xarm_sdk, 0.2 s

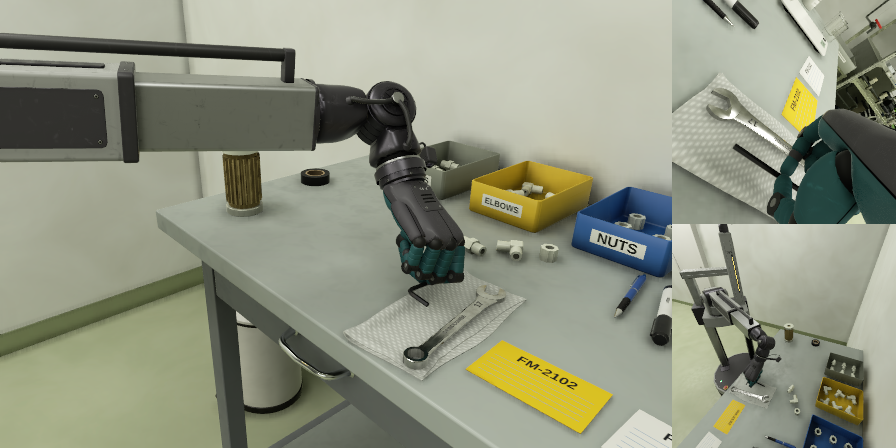R 716 157 30, -14 -11 -98, 67 -75 -1, 0, tips 18 40 104, 20 53 102, 6 33 73, -8 30 66, -17 31 59. Camera 648 -445 386, -7 91 -41, 100 7 0
arm.set_servo_cartesian([716.0, 156.7, 30.2, -179.6, 10.1, 41.8])
arm.set_gripper_position(0)
arm.move_thumb(18.1, 39.9, 103.9)
arm.move_index(20.3, 53.3, 102.0)
arm.move_middle(6.4, 33.1, 73.3)
arm.move_ring(-7.6, 29.6, 66.2)
arm.move_little(-17.0, 31.0, 59.3)

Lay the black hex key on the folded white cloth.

arm.set_servo_cartesian([719.9, 150.7, 21.0, -179.9, 10.0, 41.7])
arm.move_thumb(17.1, 42.9, 101.9)
arm.move_index(19.3, 52.3, 102.0)
arm.move_middle(6.4, 33.1, 74.3)
arm.move_ring(-8.6, 29.5, 66.2)
arm.move_little(-16.0, 31.0, 61.3)
